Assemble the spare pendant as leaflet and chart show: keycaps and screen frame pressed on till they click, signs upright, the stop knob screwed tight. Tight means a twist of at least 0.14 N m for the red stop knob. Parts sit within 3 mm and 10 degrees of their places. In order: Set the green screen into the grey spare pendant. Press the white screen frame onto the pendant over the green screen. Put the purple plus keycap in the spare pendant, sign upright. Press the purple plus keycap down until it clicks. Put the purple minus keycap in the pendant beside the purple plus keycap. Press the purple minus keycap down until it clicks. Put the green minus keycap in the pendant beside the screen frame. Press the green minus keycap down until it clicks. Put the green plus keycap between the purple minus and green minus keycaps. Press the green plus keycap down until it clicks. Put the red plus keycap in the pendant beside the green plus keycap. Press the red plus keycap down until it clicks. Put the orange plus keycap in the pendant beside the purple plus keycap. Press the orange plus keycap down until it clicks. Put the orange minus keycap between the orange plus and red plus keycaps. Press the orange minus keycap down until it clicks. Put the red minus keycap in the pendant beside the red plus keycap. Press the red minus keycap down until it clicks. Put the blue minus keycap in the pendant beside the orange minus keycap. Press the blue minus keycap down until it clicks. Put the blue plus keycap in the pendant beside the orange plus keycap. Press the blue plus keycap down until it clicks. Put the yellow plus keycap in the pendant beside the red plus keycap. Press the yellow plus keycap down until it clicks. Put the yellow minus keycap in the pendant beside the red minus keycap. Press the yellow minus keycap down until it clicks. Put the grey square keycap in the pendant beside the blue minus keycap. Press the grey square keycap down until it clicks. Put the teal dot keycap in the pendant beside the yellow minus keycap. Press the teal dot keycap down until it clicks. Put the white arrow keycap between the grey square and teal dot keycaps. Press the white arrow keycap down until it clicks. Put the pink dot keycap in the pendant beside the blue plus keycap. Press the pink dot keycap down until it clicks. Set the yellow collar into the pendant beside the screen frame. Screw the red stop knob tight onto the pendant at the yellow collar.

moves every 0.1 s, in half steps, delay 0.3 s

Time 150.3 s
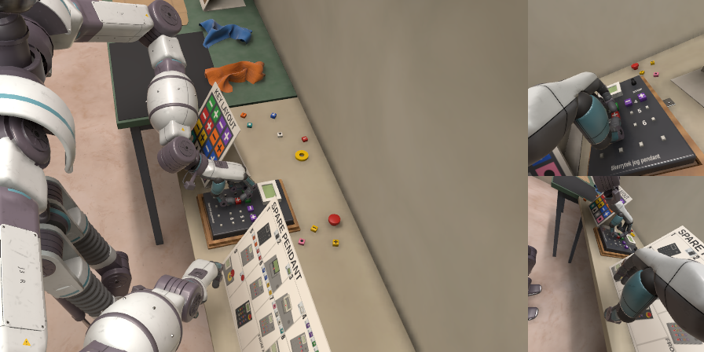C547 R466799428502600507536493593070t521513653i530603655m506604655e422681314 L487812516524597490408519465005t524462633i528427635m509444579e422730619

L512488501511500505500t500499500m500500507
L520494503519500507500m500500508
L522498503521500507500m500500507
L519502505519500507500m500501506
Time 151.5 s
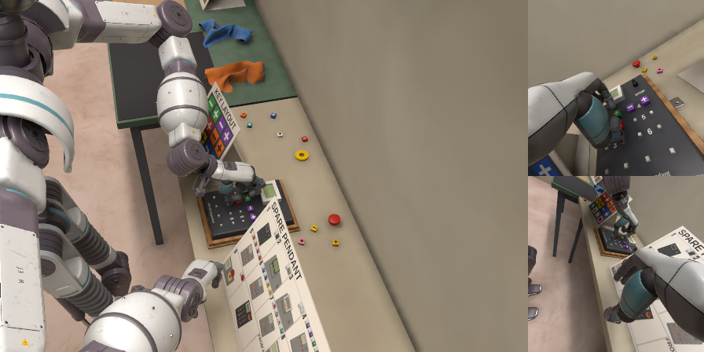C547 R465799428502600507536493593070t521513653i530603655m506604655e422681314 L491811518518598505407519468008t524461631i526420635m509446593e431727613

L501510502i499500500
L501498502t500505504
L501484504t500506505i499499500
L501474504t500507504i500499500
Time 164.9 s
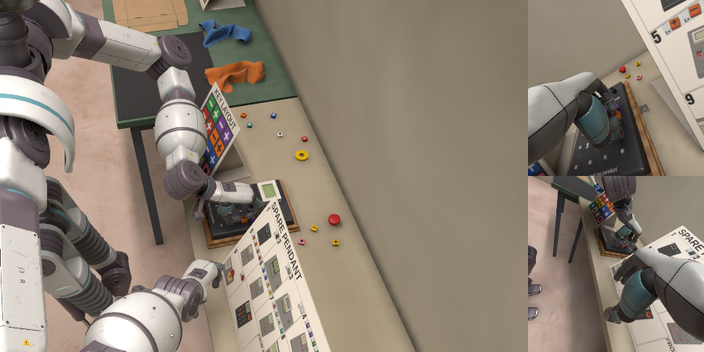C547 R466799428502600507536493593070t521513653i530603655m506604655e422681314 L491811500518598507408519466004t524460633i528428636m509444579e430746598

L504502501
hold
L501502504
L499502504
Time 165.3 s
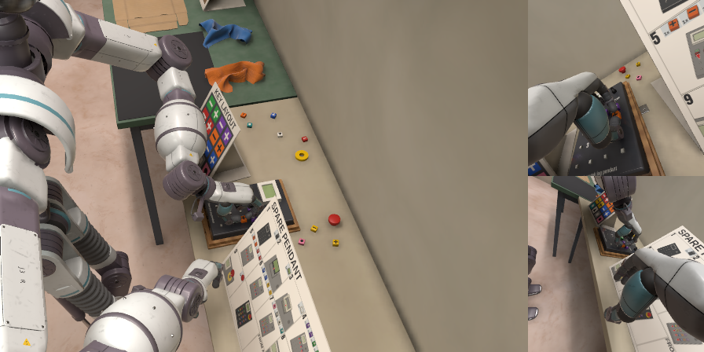C547 R466799428502600507536493593070t521513653i530603655m506604655e422681314 L491811499518598507408519466004t524460633i528428636m509444579e430746598

L497502503
L496502501
L496502499
L497502497
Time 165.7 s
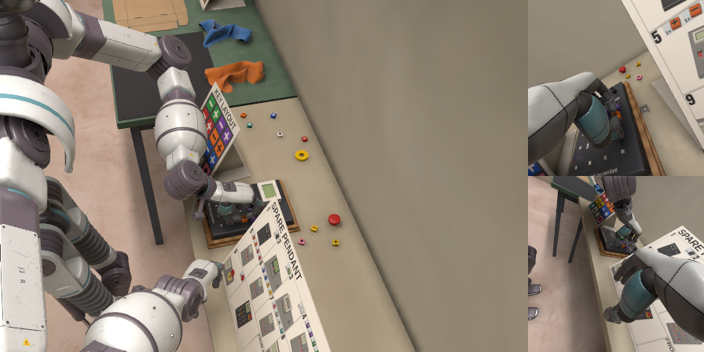C547 R466799428502600507536493593070t521513653i530603655m506604655e422681314 L492811500518598507408519466004t524460633i528428636m509444579e430746598

L499502496
L501500496
L503500497
L504500499
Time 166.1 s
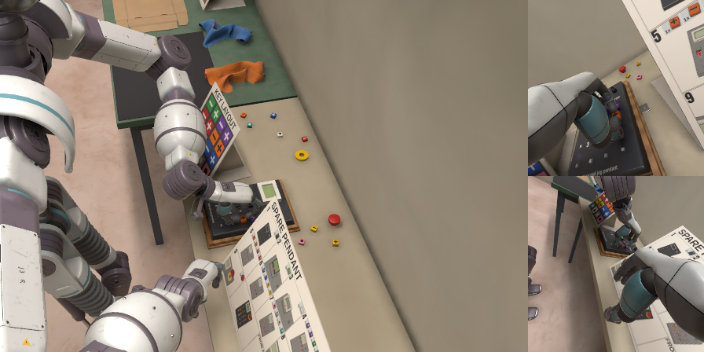C547 R466799428502600507536493593070t521513653i530603655m506604655e422681314 L491811500518598507408519466004t524460633i528428636m509444579e430747598

L502502500t503490496
L501504502
hold
hold
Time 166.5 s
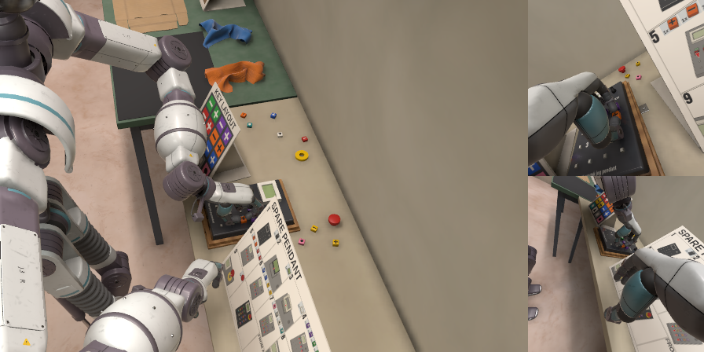C547 R466799428502600507536493593070t521513653i530603655m506604655e422681314 L491811499518598507408519466004t524460633i528428636m509444579e430747598

hold
L502502500t501495498i500505498
Lt500499500i500501500
Lt500501500i500499500
L501498502
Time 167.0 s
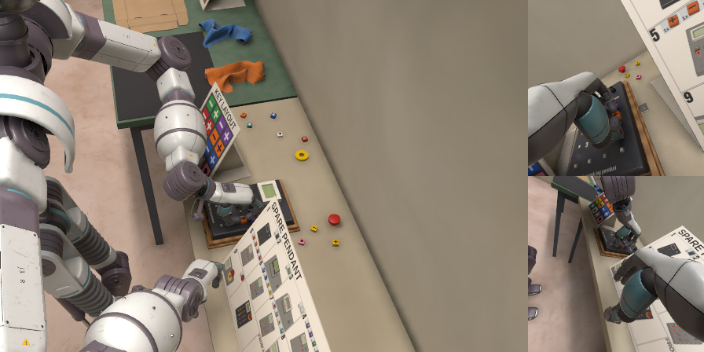C547 R466799428502600507536493593070t521513653i530603655m506604655e422681314 L491812499518598507408519466004t524460633i528428636m509444579e430747598

L500494502t500501500i500498500
L500490500t500502500i500498500
L502488500t500505500i499494500m500500501e508490502
L506488501t500504500i499493500m500501506
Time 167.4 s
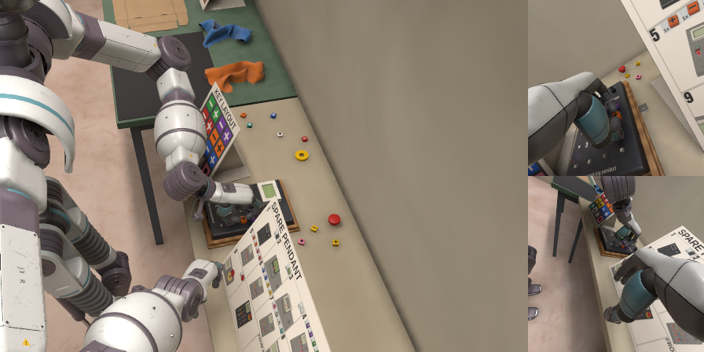C547 R466799428502600507536493593070t521513653i530603655m506604655e422681314 L491812500518598507408519466005t524462634i528428635m509444579e430747598

L514492503t500501500m500500507
L519498505i499497500m500500507
L523500508m500500507
L519500507t500499500m500501506
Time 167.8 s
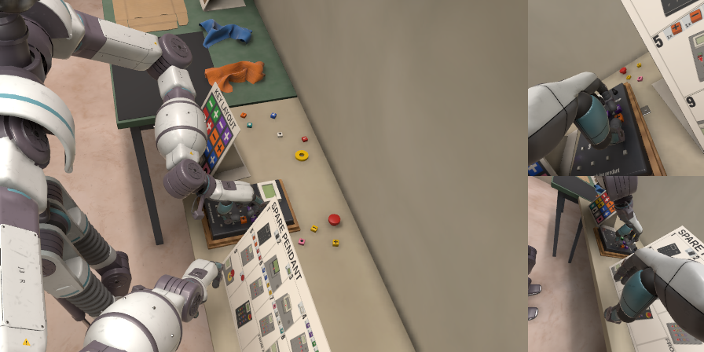C547 R466799428502600507536493593070t521513653i530603655m506604655e422681314 L492809500518598507408519466012t524465633i527421635m509445582e431745598

L509506504m500501505
L504512501
L500518500
L500520500e500504498
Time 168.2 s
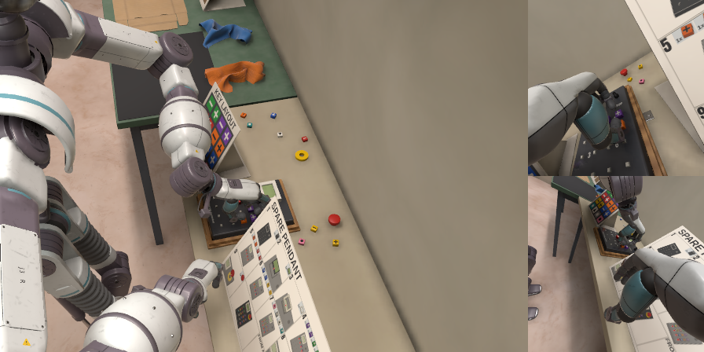C547 R466799428502600507536493593070t521513653i530603655m506604655e422681314 L496809501518598507408519466012t524464633i526420635m509445590e431744599

L500518500
Lt501502502
L503516503t501503503
Lt502504504
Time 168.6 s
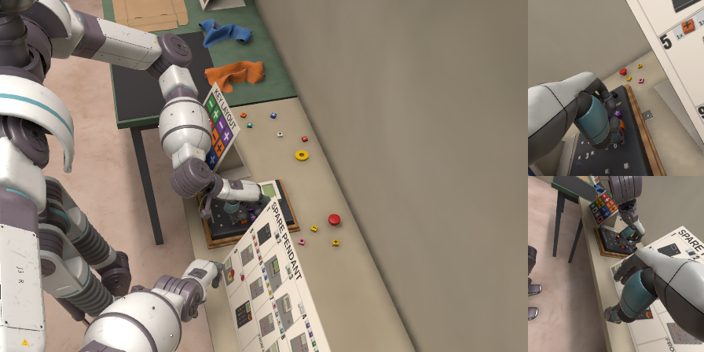C547 R465799428502600507536493593070t521513653i530603655m506604655e422681314 L496811501517598506408519466009t523462631i526420635m509445592e431745598

L503512503
L503500503t502504505
L503486503t503507505i500498500
L503478505
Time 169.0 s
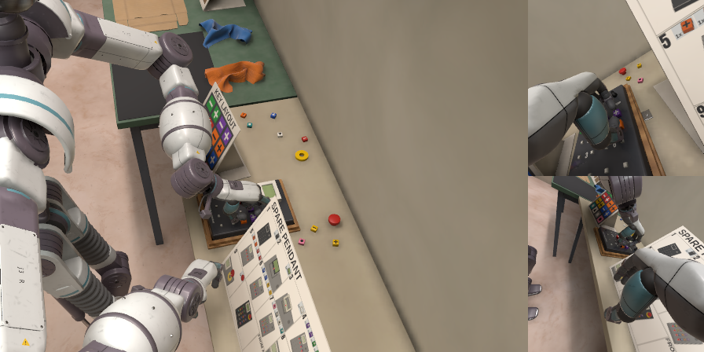C547 R465799428502600507536493593070t521513653i530603655m506604655e422681315 L496811501517598506408518466009t523462630i526420635m509445592e431745599

L498466508501502496500t501505502i500499500e505482512
L494440523501504496500t499499499e502464533
L491412543503508497500t498497498e493446554
L490398564503510497500e477432575
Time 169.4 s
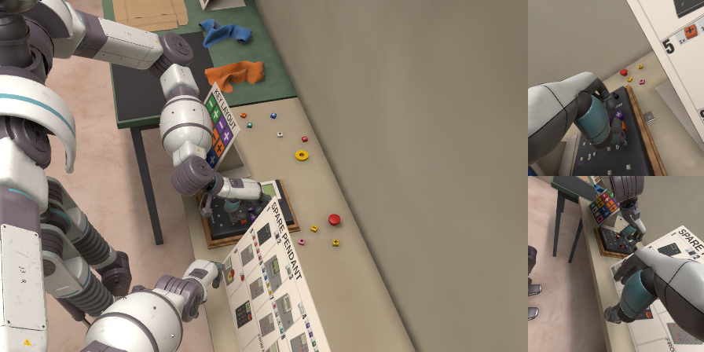C547 R466799428502600507536493593070t521513653i530603655m506604655e423681314 L496808502517598507408519466016t526468636i526418635m509445592e432743600

L491396578503512495500e463422588
L492402589501512494500t500499499e449416595
L496408596501512496500e437412595
L503416604503512497500e423410594
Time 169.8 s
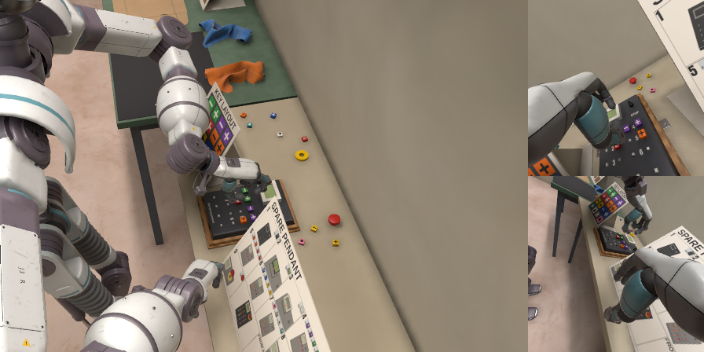C547 R466799428502600507536492593070t521513653i530603655m506604655e422681314 L495790511521597507407522472014t524466634i526418635m509445592e428730614

L510424610503512497500e412410589
L516440617500510498500e401414580
L521454621500508500500e394422570
L527472629500508500500e393430558
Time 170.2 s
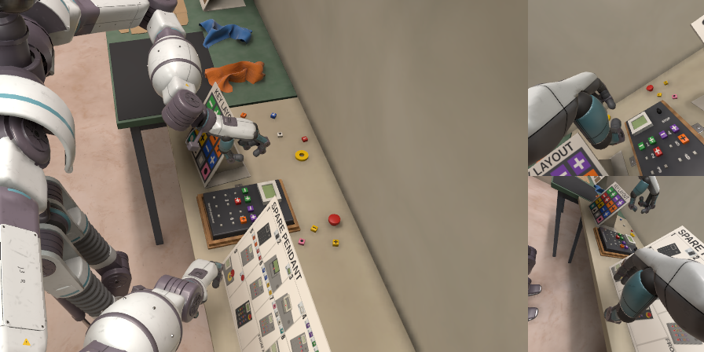C547 R466799428502600507536493593070t521513653i530603655m506604655e422681314 L495771531526596507405527481013t524465633i526418635m509445592e413712633

L527488631500508498500e394440545
L523514630500508500500e402456535
L519526629501510502500e411464525
L510548624503510503500e423474518
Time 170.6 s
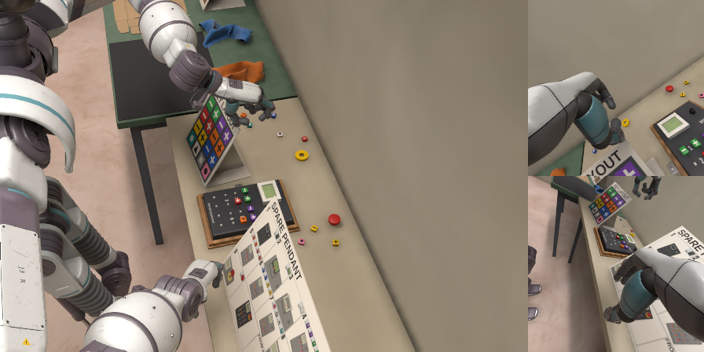C547 R466799428502600507536493593070t521513653i530603655m506604655e422681314 L499762557527596506405527487013t524465633i526418635m509445592e392697645

L503560620503512503500
L491578611505514503500
L482584605505514503500
L472592594505516503500
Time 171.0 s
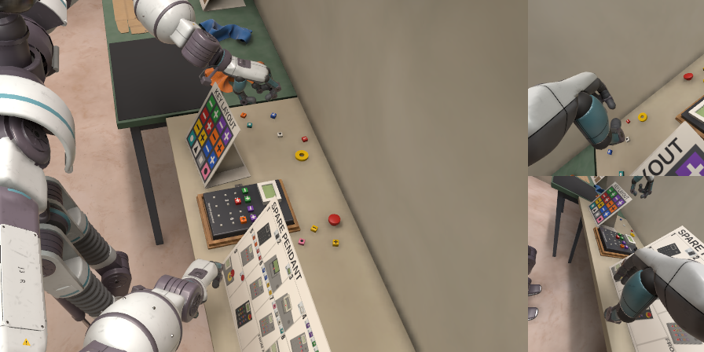C547 R466799428502600507536493593070t521513653i530603655m506604655e422681314 L502769582526596506404526495013t524465633i526418635m509445592e376691649

L469594591507516504500
L464598586508518502500
L462602579508518502500e484508500
L459602572508516502500
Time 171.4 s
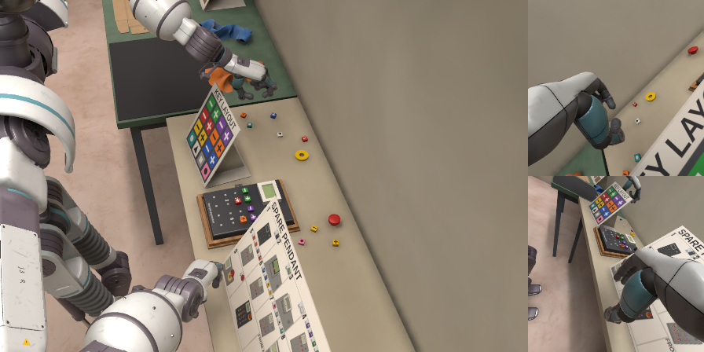C547 R466799428502600507536493593070t521513653i530603655m506604655e422681314 L498786603524597508403523507013t524465633i526418635m509445592e367692650

L461598566508516502500
L464586553507514504500
L474566537506510501500
L485542519
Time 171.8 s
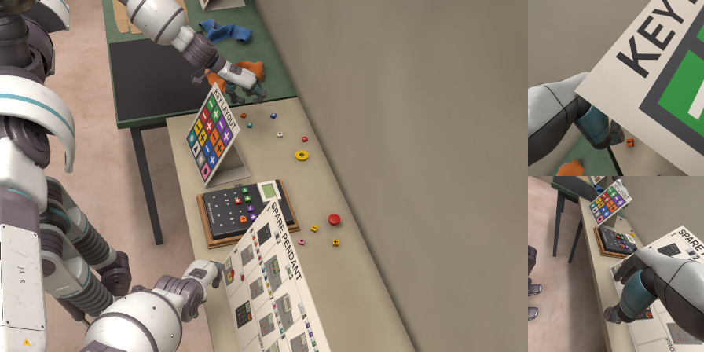C547 R466799428502600507536493593070t521513653i530603655m506604655e422681314 L491804618523597510404521518013t524465633i526418635m509445592e365693650

L492524508
L500506502
hold
hold
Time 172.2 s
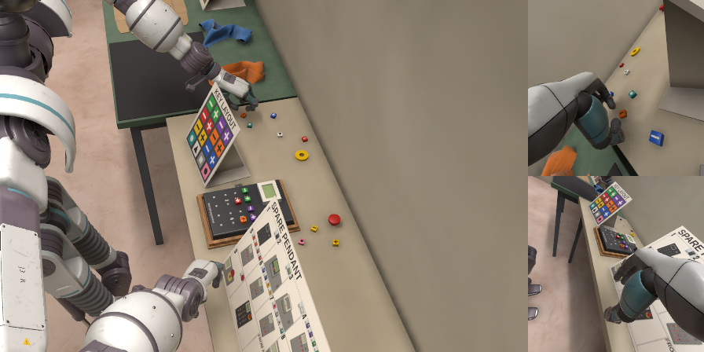C547 R466799428502600507536493593070t521513653i530603655m506604655e422681314 L486818626523597512405519526013t524465633i526418635m509445592e363699649

hold
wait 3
L507502487500502502500
L512504476500504502500
L511506480
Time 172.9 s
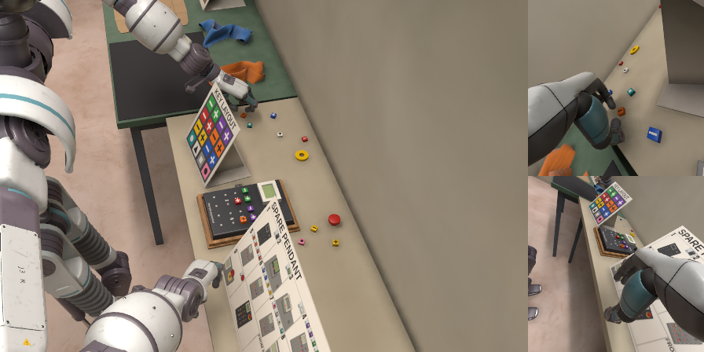C547 R466799428502600507536493593070t521513653i530603655m506604655e422681314 L485819626523597512405519526013t524465633i526418635m509445592e363700649

L504510493
L500510498
L500510500
L500508500
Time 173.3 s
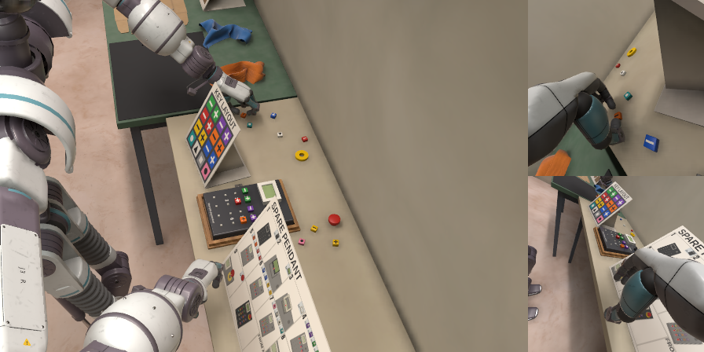C547 R466799428502600507536493593070t521513653i530603655m506604655e423681314 L487820623522597512406518528013t524465633i526418635m509445592e366701648

L500506500
L500504500
hold
hold
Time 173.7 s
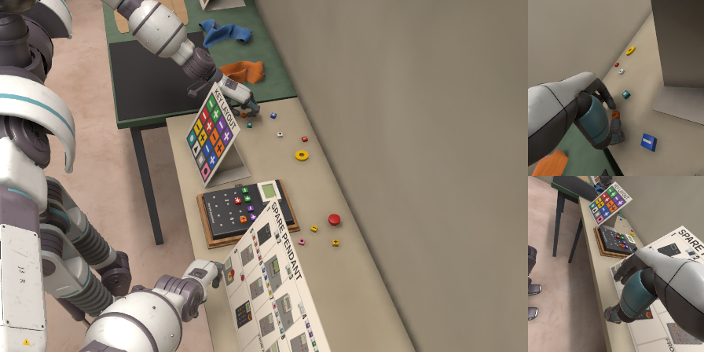C547 R466799428502600507536493593070t521513653i530603655m506604655e422681314 L487822623522597512406519528013t524465633i526418635m509445592e366702648

L502500500t500498501i500504500
Lt500496501i500505500
Li501505500
Lt500497500i501505500
Li501505500
Lt500498500i500505500
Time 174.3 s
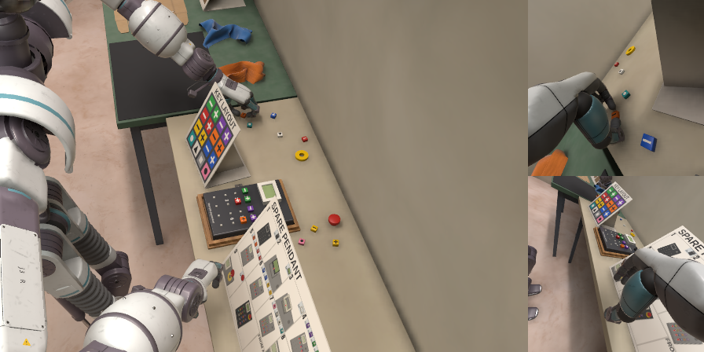C547 R466799428502600507536493593070t521513653i530603655m506604655e422681314 L487822623522597512406518528008t524462634i526422636m509445592e366702648

Lt500502500i500501500
Lt500498498i500503498m500500499
Lt501494496i501506496m500501496
Lt501491496i502508496
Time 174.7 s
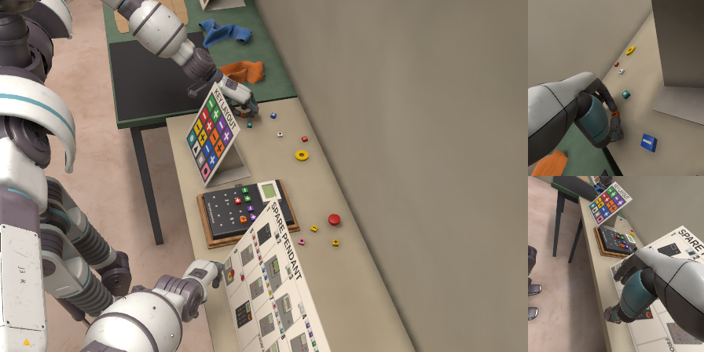C547 R466799428502600507536493593070t521513653i530603655m506604655e422681314 L488822623522597512406518528004t524460634i527427636m509445592e366702648

Lm500500496
Lt501491497i502509496m500500496
Lm500500496
L500496500t500490497i501510496m500500496
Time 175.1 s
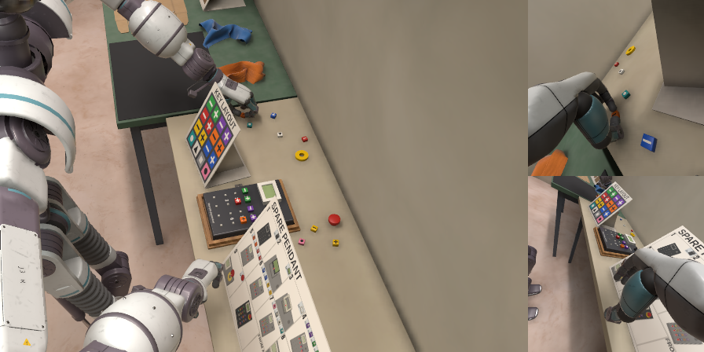C547 R466799428502600507536493593070t521513653i530603655m506604655e422681314 L487822623522597512406518528003t525460632i527427635m509446589e366702648

L500488500t500490496m500500496
L502480499
L503470495m500500496
L516446479
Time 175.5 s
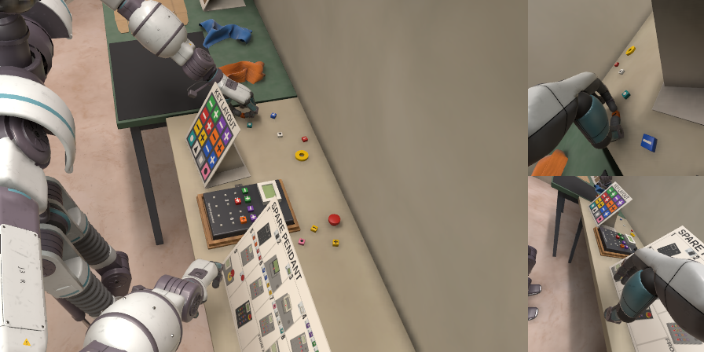C547 R466799428502600507536493593070t521513653i530603655m506604655e422681314 L487822623522597512406519528002t524460633i527428636m509446584e366701648

L528418462498500500500
L539404442m500498499
L543406428498498501500
L544412416496498501500
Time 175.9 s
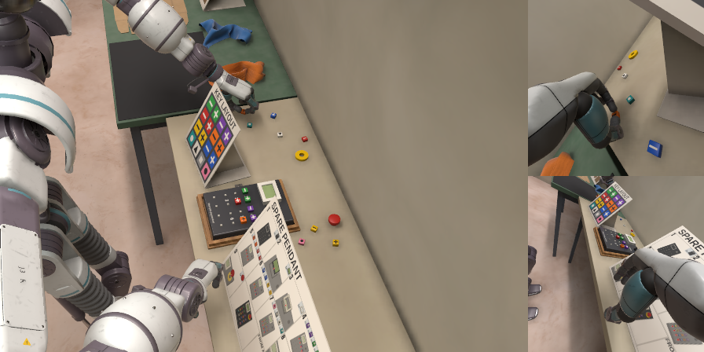C547 R466799428502600507536493593070t521513653i530603655m506604655e422681314 L490813620523597512406519528002t524460633i527428636m509446580e367695650

L543416412
L540422407499500498500
L537426402499500496500
L532432397499500496500
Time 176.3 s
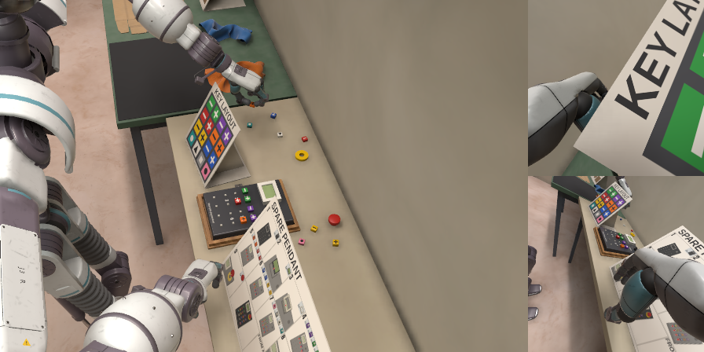C547 R466799428502600507536493593070t521513653i530603655m506604655e423681314 L498794605523597510405520526003t524460633i527428636m509444579e372690650

L530434390499500496500e556502491
L526442387499500496500e565504487
L523448384499498496500e570512483
L516460380501496496500e578522476
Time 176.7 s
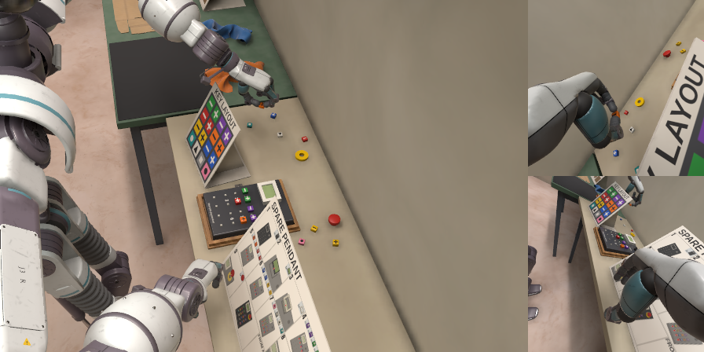C547 R466799428502600507536493593070t521513653i530603655m506604655e423681314 L505779585525596509406522526003t524460633i527428636m509444579e382690649

L510466377501496494500e586528470
L503482373501492494500e597538460
L495498371503490497500e605548450
L487518373502484499500e606562438
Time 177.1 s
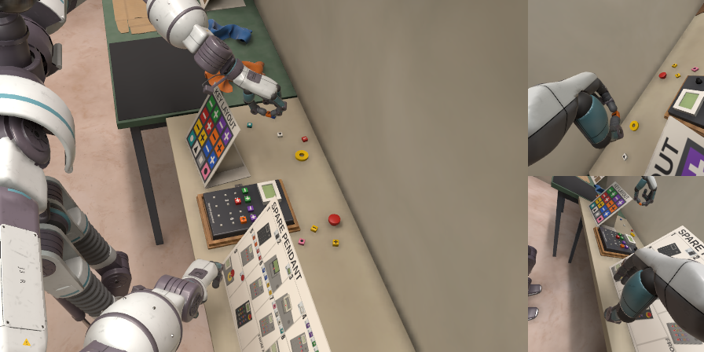C547 R466799428502600507536493593070t521513653i530603655m506604655e422681314 L510769561528596510406525524003t524460633i527428636m509444579e398694644

L476540381502480500500e603574427
L465562394501476502500e590586420
L457578409503474505500e575594414
L451592424503472505500e555600413
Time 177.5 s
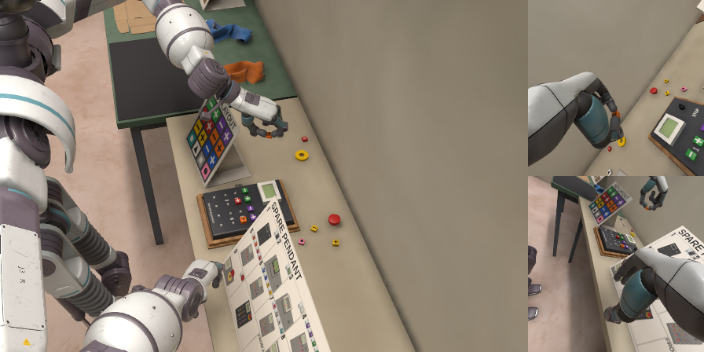C547 R466799428502600507536493593070t521513653i530603655m506604655e422681314 L509769538529595512405526517003t524460633i527428636m509444579e413702636

L450600436503472505500e538600415
L450606446500472506500e522596421
L454604455500474506500e510590428
L460590469500478506500e500572442
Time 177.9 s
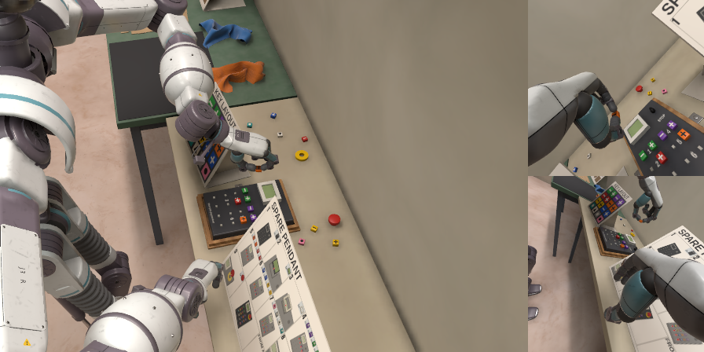C547 R466799428502600507536493593070t521513653i530603655m506604655e422681314 L499786517523596518403523497003t524460633i527428636m509444579e430725615

L470572480501484504500e496554458
L484544490500490502500e496530476
L491526494
L500508500
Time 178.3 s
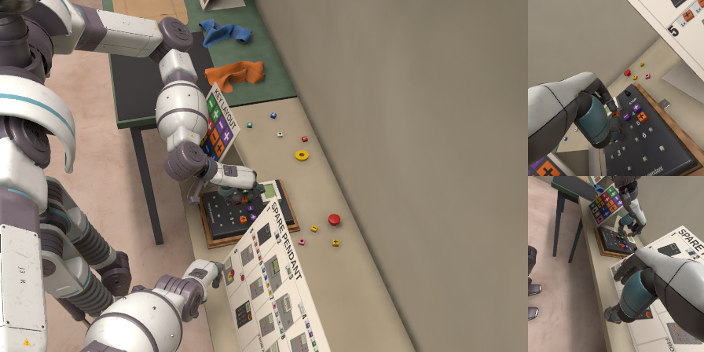C547 R466799428502600507536493593070t521513653i530603655m506604655e422681314 L490805509515597521404519481003t524460633i527428636m509444579e431740603

hold
hold
hold
hold
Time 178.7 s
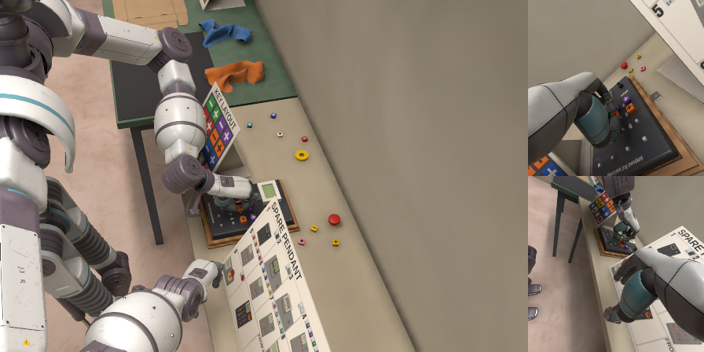C547 R466799428502600507536493593070t521513653i530603655m506604655e422681314 L489810508514597521404518478003t524460633i527428636m509444579e431742602

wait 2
L496500493500490500500
L493502488500482500500
L494504490500486500500t501491496i502510494
L502504500
L505506505
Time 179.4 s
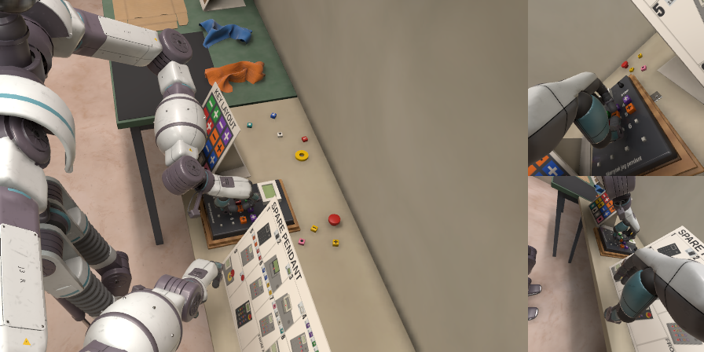C547 R466799428502600507536493593070t521513653i530603655m506604655e422681314 L488810507512597521406518472003t524460633i527428636m509444579e431745599

L504508507
L503508505
L501506502
L502504500
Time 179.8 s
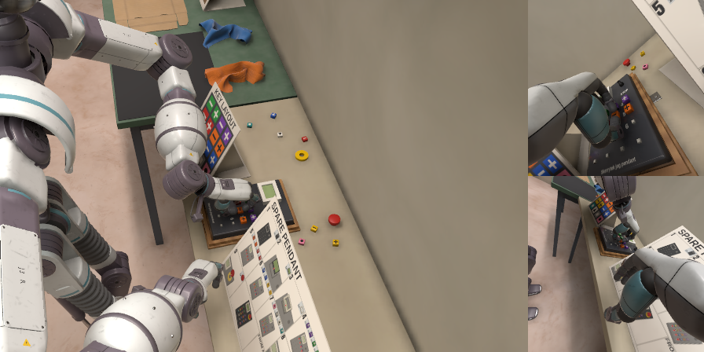C547 R466799428502600507536493593070t521513653i530603655m506604655e422681314 L488811507512597522406518470003t524460633i527428636m509444579e431746598

hold
L501502502
hold
hold
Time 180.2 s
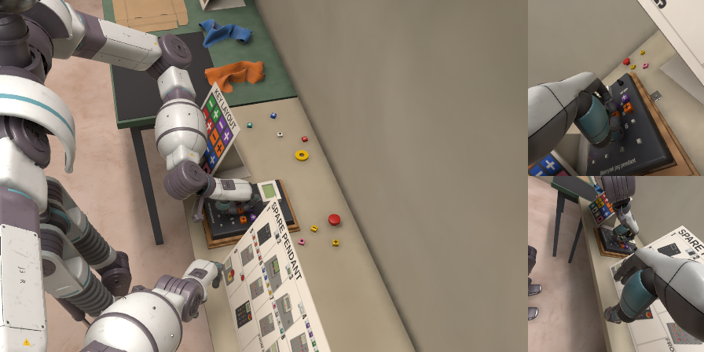C547 R466799428502600507536493593070t521513653i530603655m506604655e422681314 L489812508512597522406518470003t524460633i527428636m509444579e430746599

hold
hold
L503504503
hold
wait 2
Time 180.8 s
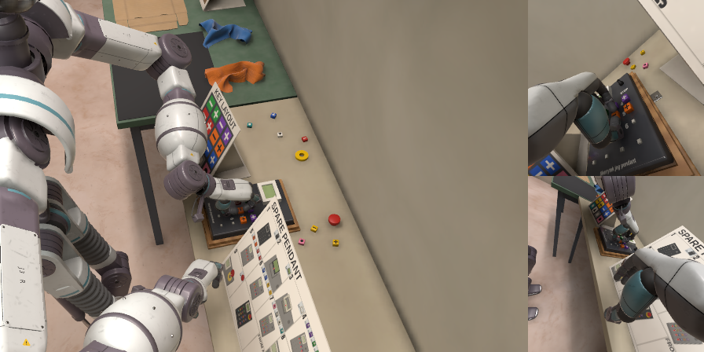C547 R466799428502600507536493593070t521513653i530603655m506604655e422681314 L489812508512597522406519470004t524460633i527428635m509444579e430746599

L501504502
L500504500t500493497i501507496
Lt500498499i500503499
Lt500501500i500499500
hold
L500502502t500501500
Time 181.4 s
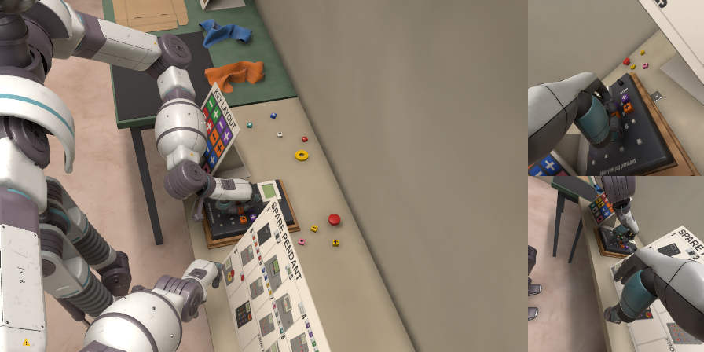C547 R466799428502600507536493593070t521513653i530603655m506604655e422681314 L489812508512597522406519470004t524460633i527428635m509444579e430746599

L500496502t500502500i500498500
L502492500t500504500i499496500
L504486501498500500500t500506500i499491500m500501504e505490503
L505484503494500499500t500503500i499493500m500500507e502488509
